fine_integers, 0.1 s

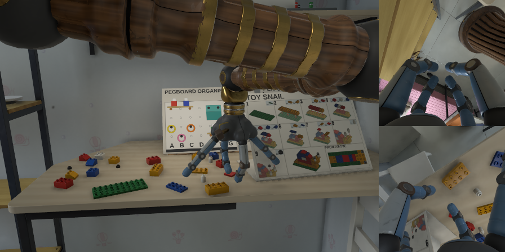R 550 -483 51, 0 0 -100, 90 43 0, 47, tips 0 -34 179, 146 0 158, 0 33 179, -146 0 158. L 386 427 295, 0 0 -100, 0 -100 0, 30, tips 0 25 178, 25 0 178, 0 -25 178, -25 0 178. Camera -227 -487 374, 96 17 -23, 17 -99 -2
54966,-48288,5083,-16731,-26574,33,4677,0,-3355,17915,14596,-12,15757,0,3283,17887,-14596,-12,15757,38645,42685,29512,-31380,69,-22,2959,0,2451,17847,2470,2,17832,0,-2468,17832,-2471,3,17837

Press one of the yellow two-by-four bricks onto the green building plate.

54466,-47592,5899,-16732,-26572,24,4690,0,-3408,17892,14571,-12,15789,0,3313,17866,-14570,-12,15789,38642,42691,29514,-31391,72,-25,2989,0,2455,17846,2507,-5,17849,0,-2506,17849,-2508,-4,17854
